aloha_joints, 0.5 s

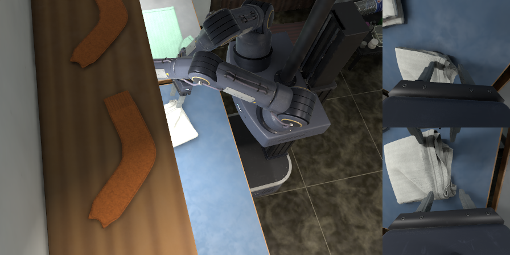R joints -46 70 -46 126 -57 -36 78, 394 -91 44, 27 23 -93, 11 -97 -21, 63. L joints -33 84 -4 54 -28 67 55, 524 -66 46, -3 28 -96, 11 -95 -28, 59. Torso joints 579. Base. Camera 642 691 1450, -18 -41 -90, -96 27 7
[-0.569, 1.470, -0.068, 0.935, -0.486, 1.172, 0.960, 0.54, -0.804, 1.213, -0.800, 2.206, -0.993, -0.620, 1.356, 0.58, 0.579, 0.000, 0.000, 0.000]

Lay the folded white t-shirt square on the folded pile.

[-0.502, 1.497, 0.026, 0.950, -0.602, 1.131, 1.010, 0.54, -0.800, 1.299, -0.783, 2.177, -0.911, -0.646, 1.323, 0.58, 0.577, 0.000, 0.000, 0.000]
